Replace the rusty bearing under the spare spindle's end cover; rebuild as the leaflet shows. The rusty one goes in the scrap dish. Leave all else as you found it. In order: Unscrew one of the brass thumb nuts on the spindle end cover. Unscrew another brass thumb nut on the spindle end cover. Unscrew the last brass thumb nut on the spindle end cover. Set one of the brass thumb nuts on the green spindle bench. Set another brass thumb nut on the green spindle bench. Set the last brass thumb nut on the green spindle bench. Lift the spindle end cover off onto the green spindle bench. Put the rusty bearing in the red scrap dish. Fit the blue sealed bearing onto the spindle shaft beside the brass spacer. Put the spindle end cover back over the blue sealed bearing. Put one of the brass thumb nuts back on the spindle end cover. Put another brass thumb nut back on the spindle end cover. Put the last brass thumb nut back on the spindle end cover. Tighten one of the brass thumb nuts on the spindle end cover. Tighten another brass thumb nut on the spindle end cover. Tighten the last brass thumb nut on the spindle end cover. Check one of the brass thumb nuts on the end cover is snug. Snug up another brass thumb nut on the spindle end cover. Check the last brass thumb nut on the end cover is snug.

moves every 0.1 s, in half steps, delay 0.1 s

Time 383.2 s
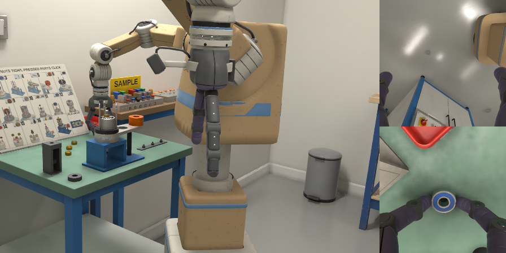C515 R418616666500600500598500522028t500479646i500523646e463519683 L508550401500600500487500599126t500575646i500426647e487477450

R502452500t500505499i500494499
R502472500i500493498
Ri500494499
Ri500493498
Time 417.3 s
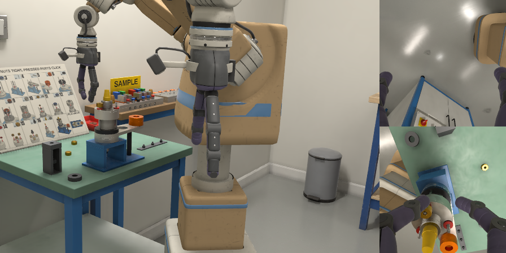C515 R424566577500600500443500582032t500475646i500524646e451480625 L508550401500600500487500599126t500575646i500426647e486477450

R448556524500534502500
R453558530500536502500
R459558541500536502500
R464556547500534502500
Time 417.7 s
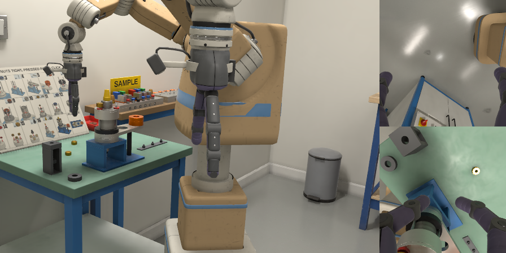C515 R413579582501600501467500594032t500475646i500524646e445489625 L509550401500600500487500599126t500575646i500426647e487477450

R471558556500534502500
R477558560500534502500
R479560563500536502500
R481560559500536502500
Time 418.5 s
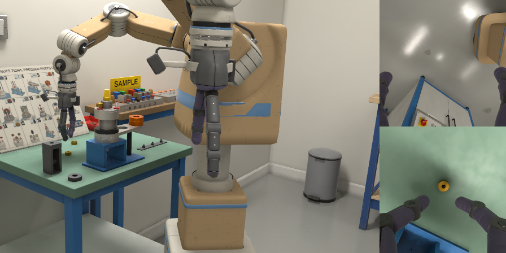C515 R404604602500600501510499600032t500475646i500524646e439507636 L509550401500600500487500599126t500575646i500426647e487477450

R502498502
hold
R504502502
R504516502
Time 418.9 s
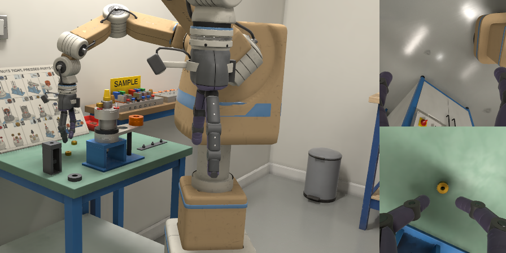C515 R404605602500600501511499599032t500475646i500524646e439509636 L509550401500600500487500599126t500575646i500426647e487477450

R502532502
R502540502
R502542502
R502536502
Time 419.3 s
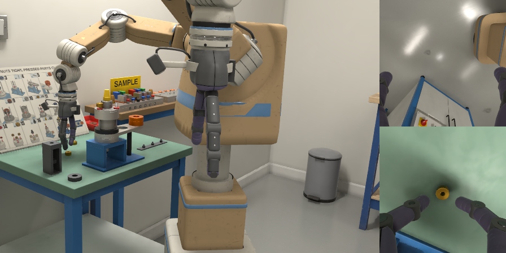C515 R404612602500600501511499599032t500475646i500524646e438512636 L509550401500600500487500599126t500575646i500426647e487477450

R502530502
R502516502
R502504502
hold
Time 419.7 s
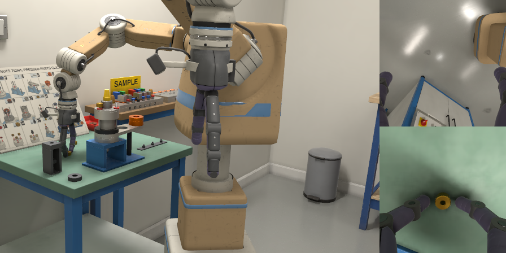C515 R404617602500600501511499599031t500476646i500524646e437517634 L509550401500600500487500599126t500575646i500426647e487477450

hold
Rt500504500i500496500
hold
Rt500504500
Rt500504500i500496500
Rt500504500i500496500
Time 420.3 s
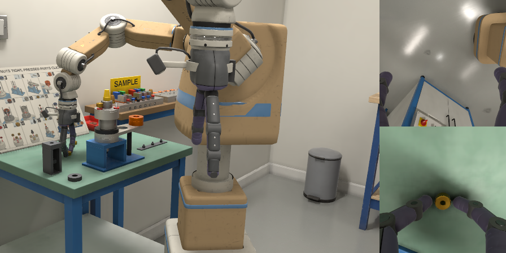C515 R404617602500600501511499599024t500479646i500520646e437517635 L509550401500600500487500599126t500575646i500426647e487477450

Rt500504500
Rt500504500i500496500
Rt500504500i500496500
Rt500501500i500499500
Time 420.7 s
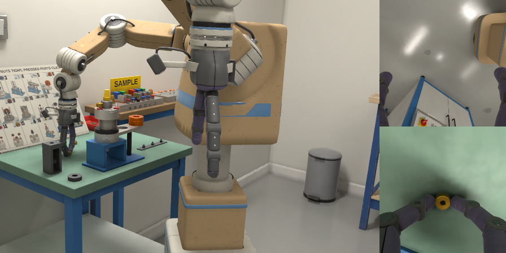C515 R404617602500600501511499599017t500483646i500517646e437517635 L509550401500600500487500599126t500575646i500426647e487477450

Rt500504499i500494498
Rt500508496i500488495
R502492502t500511496i500485494
R502478502t500510496
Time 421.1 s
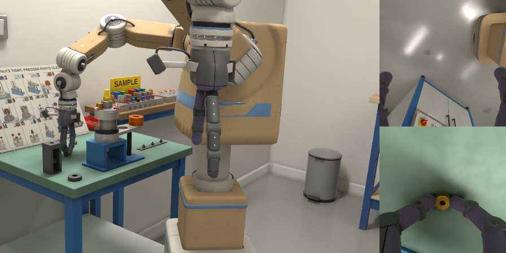C515 R404617602500600501511499599015t500484645i500515646e437517635 L509550401500600500487500599126t500575646i500426647e487477450

R502460502t500510496i500485494
R502446502
R504452502
hold
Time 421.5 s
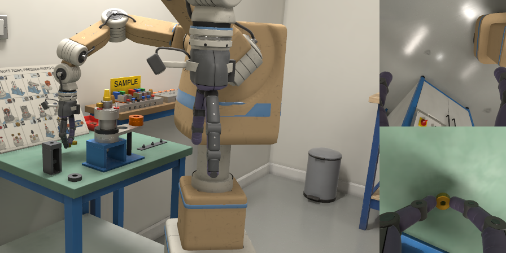C515 R404609602499600501511500599014t500485645i500515646e438512636 L509550401500600500487500599126t500575646i500426647e487477450

hold
R502498502
hold
R502482502500504500500
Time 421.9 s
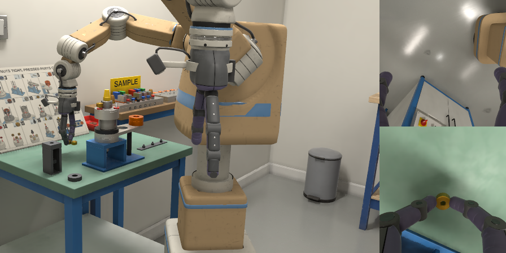C515 R404607602500600501511499599014t500485645i500515646e438510636 L508550401500600500487500599126t500575646i500426647e487477450

R504454502498514500500
R506430500498524500500
R512422499500532498500
R516422497500536498500
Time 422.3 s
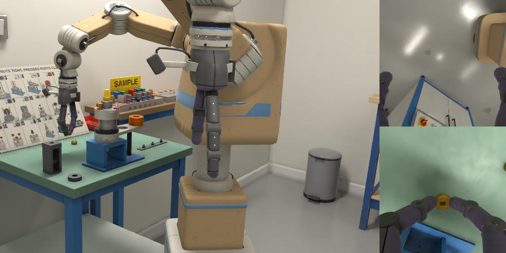C515 R405596601500600500526500597014t500485645i500515646e440504639 L509550401500600500487500599126t500575646i500426647e487477450

R521426494500536500500
R527432492500536500500e514458499
R535434489500536498500e518448495
R541436487500536498500e520450496
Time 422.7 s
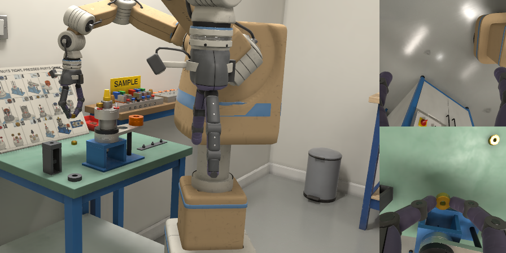C515 R408583600499600500548500588014t500485645i500515646e442497640 L509550401500600500487500599126t500575646i500426647e487477450

R547438486500536498500e522452496
R553444484500536498500e524456498
R560448483500536498500e526454498
R564454481500536498500e526458496
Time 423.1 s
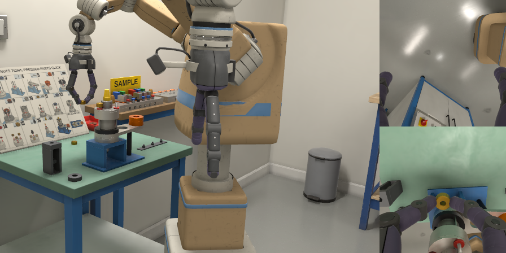C515 R420569596500600500571500570014t500485645i500515646e449484641 L509550401500600500487500599126t500575646i500426647e487477450

R566454479500536498500
R566458477500536498500e522470496
R560464479500536498500e523468492
R547484484500530498500e513482493
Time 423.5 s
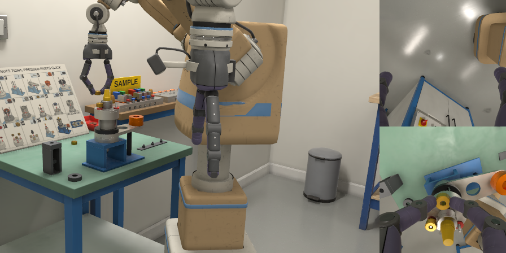C515 R432562592500600500586500552014t500485645i500515646e453478641 L509550401500600500487500599126t500575646i500426647e487477450

R529512492500520498500e496502496
R510526501
R502516502498502500500
hold
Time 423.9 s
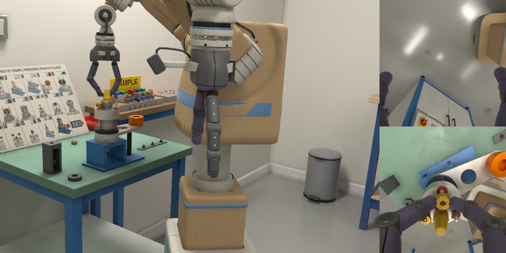C515 R436564590501600501591499541014t500485645i500515646e454477640 L508550401500600500487500599126t500575646i500426647e486477450

R504498502
hold
R502500502
R500504502
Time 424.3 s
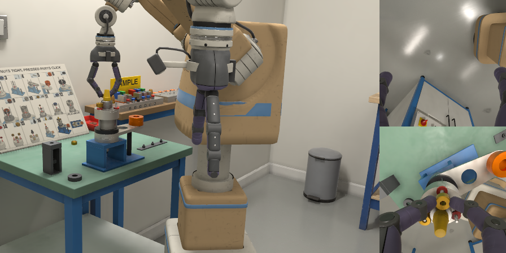C515 R437564590500600500591500541014t500485645i500515646e454478640 L509550401500600500487500599126t500575646i500426647e486477450

R500506502
R502508502
R502508502
R502510502
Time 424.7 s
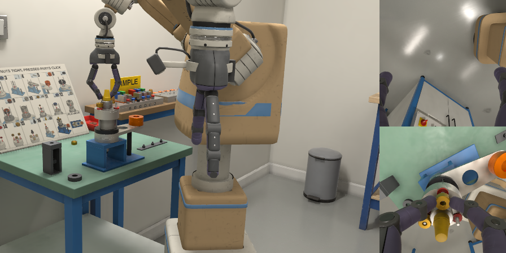C515 R436566590500600500591500541014t500485645i500515646e453479640 L509550401500600500487500599126t500575646i500426647e486477450

R502510502
R504512504
R502508504
R502502502
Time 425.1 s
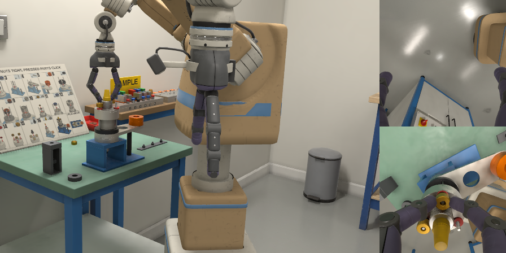C515 R436569590500600500591500541014t500485645i500515646e452480640 L509550401500600500487500599126t500575646i500426647e486477450

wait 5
R502498504
hold
hold
Rt500507498i500489496
Rt500502499i500496499
R504496504t500499500i500501500
Rt500497500i500503500
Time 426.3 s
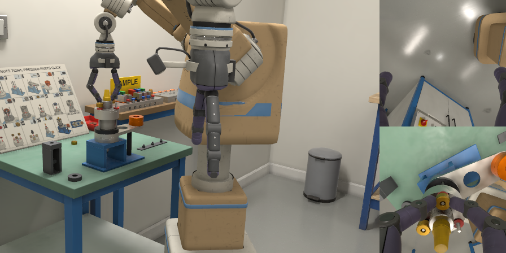C515 R436569590500600500591500541014t500484646i500515646e452480640 L509550401500600500487500599126t500575646i500426647e486477450

Rt500496500i500505500
R502498502t500493500i500507500
hold
hold
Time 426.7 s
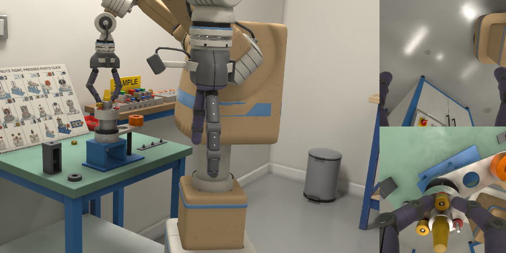C515 R436569590500600500591500541026t500478646i500521646e452480640 L509550401500600500487500599126t500575646i500426647e486477450

R502494502500502500500t500499500
R499480508500508500500
R493468513500516500500
R482482529500526500500
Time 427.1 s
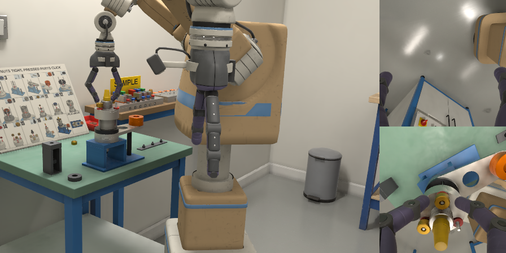C515 R436566591500600500593500537031t500475646i500523646e453479641 L509550401500600500487500599126t500575646i500426647e486477450

R468508544500532500500
R460528553500536500500
R457536555500536500500
R457540557500536500500
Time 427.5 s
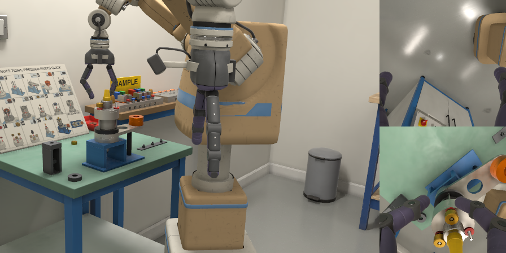C515 R429569599501600500599499515031t500475646i500523646e451484648 L508550401500600500487500599126t500575646i500426647e486477450

R457544561500536502500
R455548561500536502500e490532523
R453548560500534502500
R453548560502536502500
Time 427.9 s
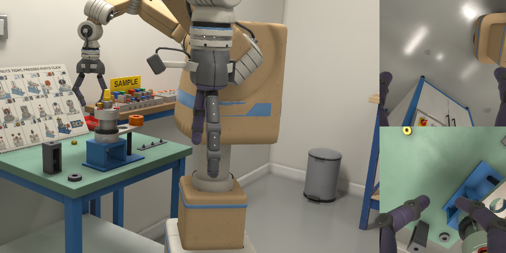C515 R420578610501600499600499492031t500475646i500523646e450489652 L509550401500600500487500599126t500575646i500426647e487477450

R457548561502536502500
R457550561500536502500
R457548561500534502500
R457550559500534502500e485552509
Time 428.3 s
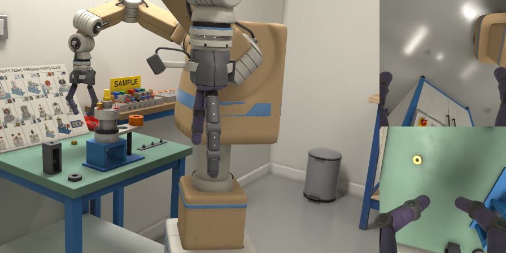C515 R409590624501600499593499463031t500475646i500523646e447499657 L509550401500600500487500599126t500575646i500426647e487477450

R462552553500534502500
R473556540500528502500
R484554525500520502500
R495536512500510502500
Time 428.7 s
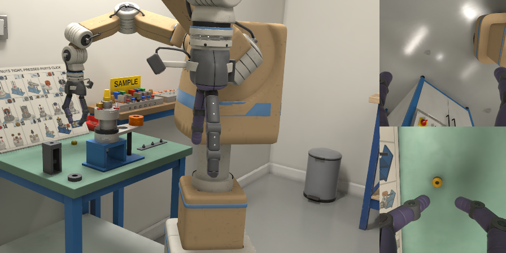C515 R402602634501600499583499444031t500475646i500523646e445509658 L509550401500600500487500599126t500575646i500426647e487477450

hold
R502498500
hold
hold
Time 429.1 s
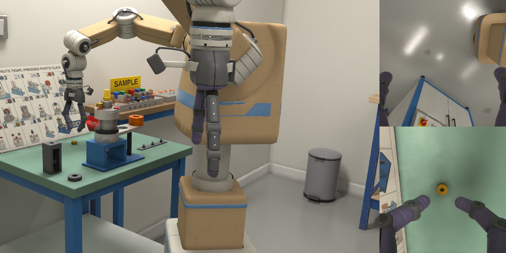C515 R401605634500600499581499441031t500475646i500523646e445510658 L509550401500600500487500599126t500575646i500426647e487477450

hold
R502498500
hold
R502498500
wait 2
R502516500
R500534500
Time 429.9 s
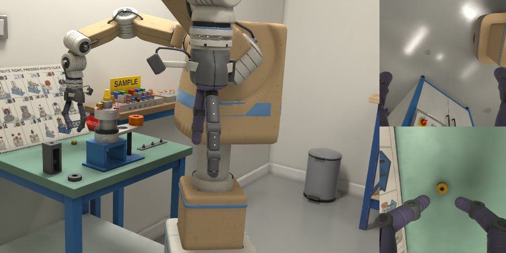C515 R401605634500600499581499441031t500475646i500523646e445510658 L509550401500600500487500599126t500575646i500426647e487477450

R500542502
R500540500500500500500
R500536500e493538491
R502530502e494536498
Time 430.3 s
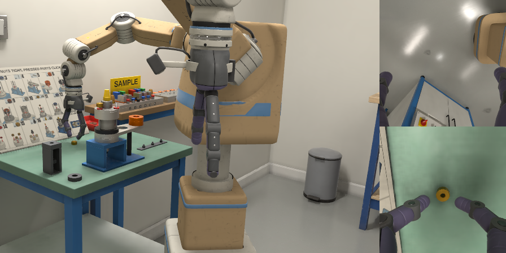C515 R401613634501600499581499441031t500475646i500523646e443515656 L509550401500600500487500599126t500575646i500426647e487477450

R504518504e498522500
Re498506498
hold
Ri500501501
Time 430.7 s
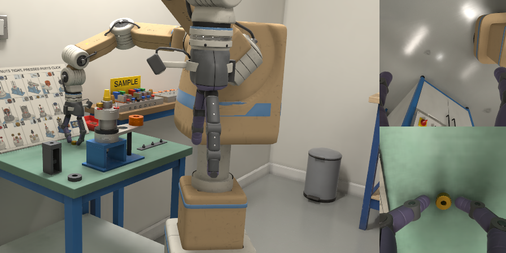C515 R401617634500600499581499441031t500476646i500523646e443520657 L509550401500600500487500599126t500575646i500426647e487477450

R502498500t500504501i500496501
Rt500504500
Rt500505500i500496500
Rt500506500i500495500
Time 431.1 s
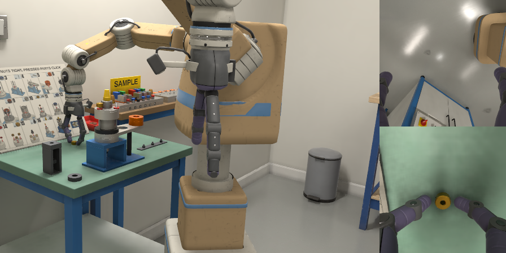C515 R401617634500600499581499441025t500479646i500521647e443520656 L509550401500600500487500599126t500575646i500426647e487477450

Ri500494500
Rt500505500
Rt500505500i500495500
Rt500502499i500498499
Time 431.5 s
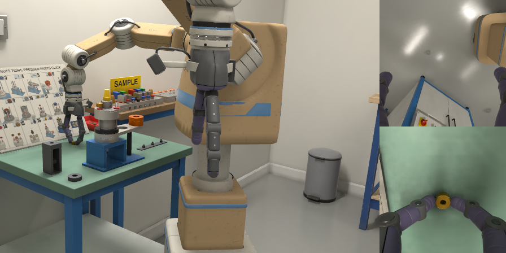C515 R401617634500600499581499441016t500484646i500517647e443520656 L509550401500600500487500599126t500575646i500426647e487477450

Rt500505498i500492497
Rt500509496i500486494
Rt500511495i500483493
R504496502
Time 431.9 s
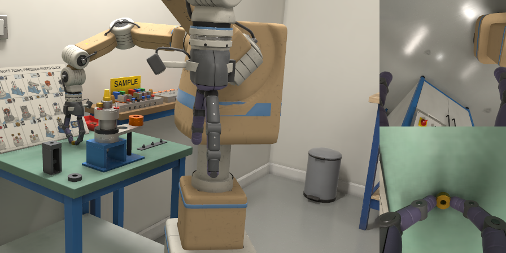C515 R401617634500600499581499441014t500485646i500516646e443520656 L509550401500600500487500599126t500575646i500426647e487477450

R502484502
R500468500t500510496
R502452500
R502446500
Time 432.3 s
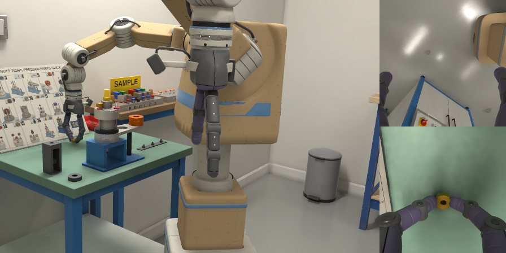C515 R401614634500600499581499441013t500485645i500515646e443518657 L509550401500600500487500599126t500575646i500426647e487477450

R502462502
hold
hold
hold
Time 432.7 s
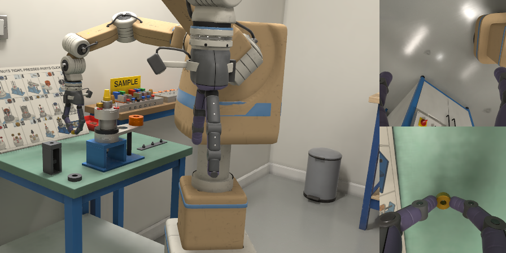C515 R401607634500600499581499441013t500485645i500515646e444514658 L509550401500600500487500599126t500575646i500426647e487477450

R519472491500508500500
R540444481500516500500
R559430471500524500500
R571426464500528500500e521452518
